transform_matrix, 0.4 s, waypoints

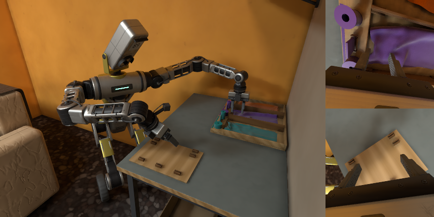R 509 64 850, -14 60 -79, 97 22 0, 100. L 365 619 784, 5 3 -100, 82 57 6, 46. Base. Camera 1123 -258 1321, -81 40 -44, 45 89 -1
right matrix: -0.174 0.975 -0.140 0.509 0.767 0.223 0.601 0.064 0.617 -0.002 -0.787 0.850; gripper: 0.100
left matrix: -0.575 0.817 0.045 0.365 0.818 0.574 0.033 0.619 0.001 0.056 -0.998 0.784; gripper: 0.046
base: 0.000 0.000 0.000

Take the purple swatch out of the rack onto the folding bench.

left matrix: -0.574 0.817 0.045 0.365 0.819 0.573 0.033 0.619 0.001 0.056 -0.998 0.767
base: 0.000 0.000 -0.001
